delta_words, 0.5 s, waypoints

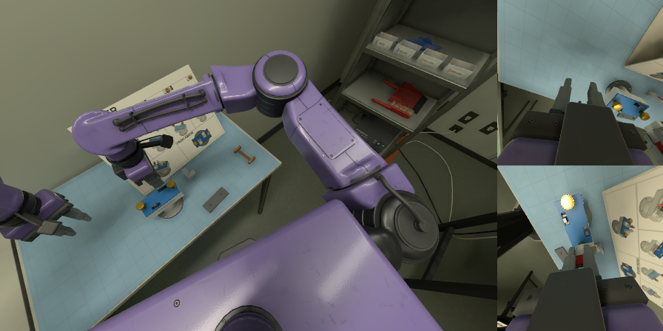R -269 456 216, 1 100 0, -60 0 80, 15. L -456 474 97, 0 100 0, 54 0 84, 33. Camera 627, 0 86 50, 100 0 0

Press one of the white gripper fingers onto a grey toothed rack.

R left 6 down 38 near 7 ccw 5 close 15 L right 1 up 1 away 1
